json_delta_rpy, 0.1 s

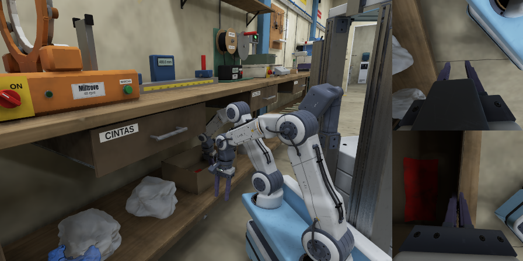R 424 -602 110, -23 -20 -95, -66 75 0, 4. L 489 -169 187, 6 -6 -100, -71 70 -9, 36. Camera 715 662 707, -15 -95 -26, -99 16 -3

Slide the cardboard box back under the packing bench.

{"right": {"position": {"x": 4.9, "y": -14.3, "z": -0.1}}}
